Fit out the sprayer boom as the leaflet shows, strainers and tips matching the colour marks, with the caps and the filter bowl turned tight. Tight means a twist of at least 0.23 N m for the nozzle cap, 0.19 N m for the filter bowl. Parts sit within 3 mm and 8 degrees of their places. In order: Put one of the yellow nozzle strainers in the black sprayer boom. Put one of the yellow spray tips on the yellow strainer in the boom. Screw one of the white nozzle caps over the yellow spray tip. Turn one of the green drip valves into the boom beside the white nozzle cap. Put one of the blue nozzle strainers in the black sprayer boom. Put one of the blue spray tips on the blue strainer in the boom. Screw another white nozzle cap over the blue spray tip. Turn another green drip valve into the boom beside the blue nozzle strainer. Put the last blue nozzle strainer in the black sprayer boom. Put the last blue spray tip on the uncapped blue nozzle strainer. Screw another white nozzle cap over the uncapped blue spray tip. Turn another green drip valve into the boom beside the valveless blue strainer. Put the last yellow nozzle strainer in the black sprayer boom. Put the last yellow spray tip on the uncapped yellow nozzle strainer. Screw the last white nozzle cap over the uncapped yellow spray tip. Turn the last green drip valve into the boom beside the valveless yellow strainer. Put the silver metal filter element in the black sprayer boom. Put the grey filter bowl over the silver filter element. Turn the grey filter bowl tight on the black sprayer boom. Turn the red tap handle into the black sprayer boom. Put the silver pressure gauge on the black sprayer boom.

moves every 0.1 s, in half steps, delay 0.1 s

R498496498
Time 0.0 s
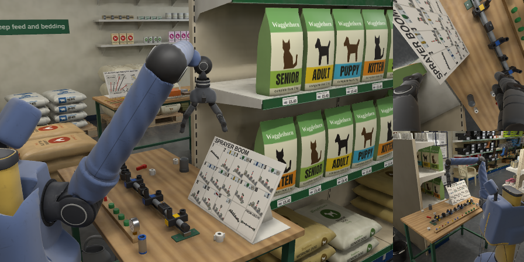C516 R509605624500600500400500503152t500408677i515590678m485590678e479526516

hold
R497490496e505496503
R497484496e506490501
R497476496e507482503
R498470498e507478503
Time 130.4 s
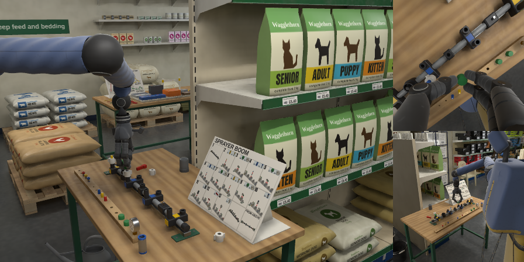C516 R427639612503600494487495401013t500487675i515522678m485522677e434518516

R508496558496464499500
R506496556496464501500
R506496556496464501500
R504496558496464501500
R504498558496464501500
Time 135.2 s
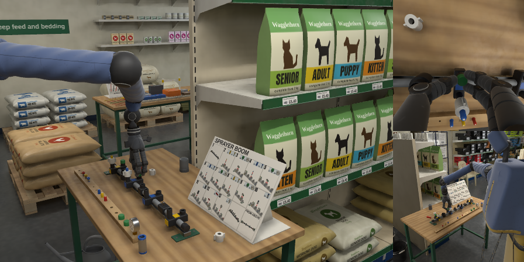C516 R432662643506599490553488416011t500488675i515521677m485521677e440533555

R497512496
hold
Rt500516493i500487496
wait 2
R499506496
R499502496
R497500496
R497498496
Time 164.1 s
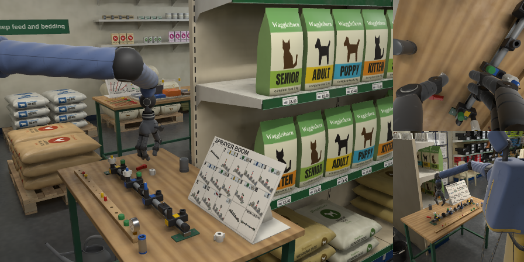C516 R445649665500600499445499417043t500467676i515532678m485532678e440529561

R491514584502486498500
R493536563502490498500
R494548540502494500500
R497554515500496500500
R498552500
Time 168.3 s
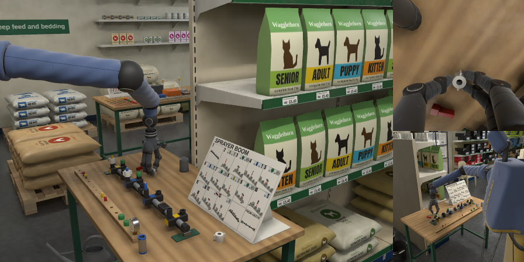C516 R444677684500600500455500411019t500478676i515520677m485519678e436542586

R498464498
R498454498i500493498m500493498
R496444499t500509497
R496430499
R498420498m500492498
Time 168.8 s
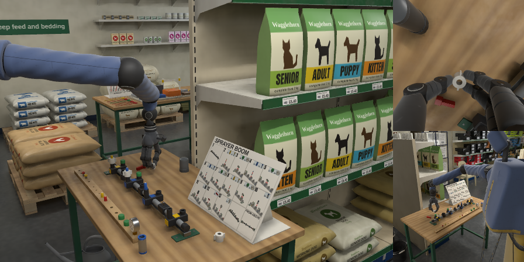C516 R444667684500600500455501411019t500478676i515520677m485519678e437539583

R499412496t500511496i500492497
R500408492
R501412477m500491497e507468474
R501426455
R500446433
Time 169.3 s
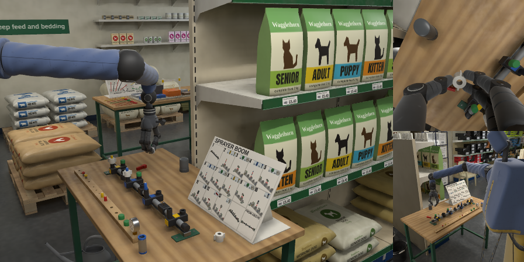C516 R444645681501600501455501411019t500478676i515519677m485519678e439531576

R503468416
R503486407
R503494405
R501496408
R501498408e495482419
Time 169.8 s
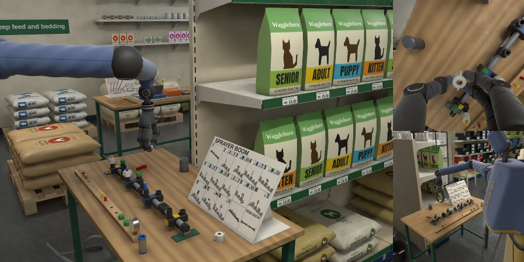C516 R445638660501600500455501411019t500478676i515519677m485519678e441527555

R503496407
R503496407
R503498405
R505496407
R505496407
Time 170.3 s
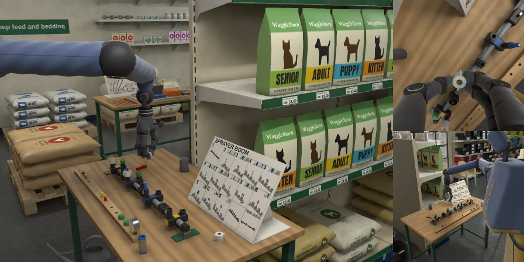C516 R447638636501600500455500411019t500478676i515519677m485519678e438522532

R503496405
R501496408
R501496408e473486422
R501496408
R502496410500500502500
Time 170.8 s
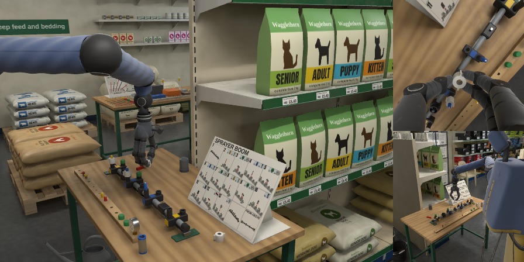C516 R448638611501600500455500411019t500478676i515519677m485519678e432517510

R502506420
R501522436e481492459
R502536459
R500544480
R498544490
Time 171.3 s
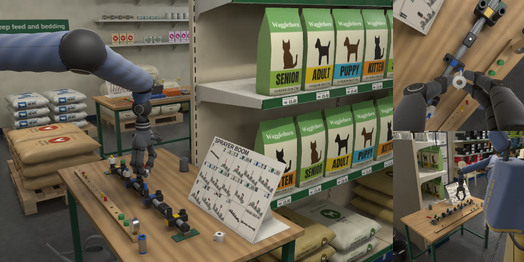C516 R449642593500600501455500411019t500478676i515519677m485519678e426514496

R498534498
R498526500
R496516499
R496506499
R498500498
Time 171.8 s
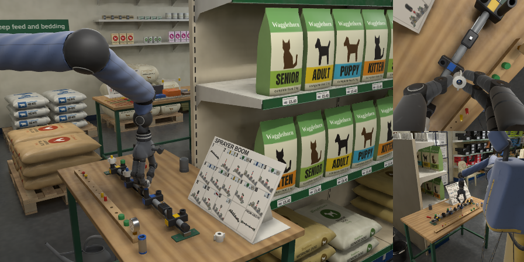C516 R449652592500600500455500411019t500478676i515519677m485519678e427514499

hold
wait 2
R496498501
R496500503
R496504501
R496506501
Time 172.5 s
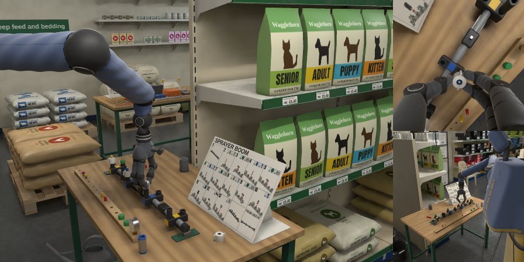C516 R449653592500600500455500411019t500478676i515519677m485519678e427514499

R498508498
R498508498
R498510498
R498510498
R498506498
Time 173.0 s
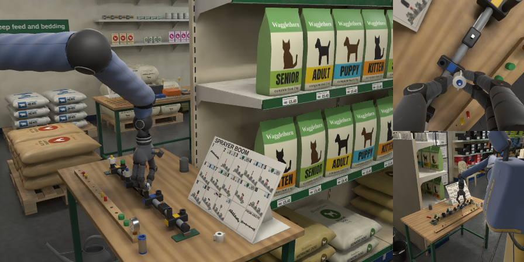C516 R449656592500600500455500411019t500478676i515519677m485519678e428514501

R498502498
hold
hold
R498500500500510498500t500517493i500488496m500486494
R498500498500522498500t500523490i500483494m500481492
R498498498500536500500t500523490i500482494
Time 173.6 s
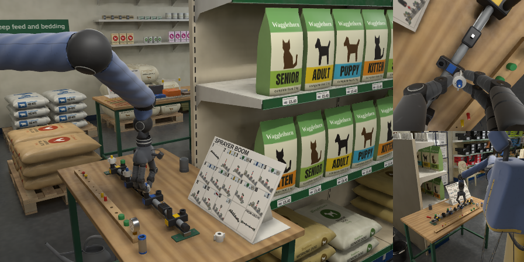C516 R449657592500600500453500412018t500478676i515519677m485519678e428515501

R498498498500546500500
R498498498500558500500i500483494e500510500
R498498498500568500500
R498498498500570500500
R498498498500570500500
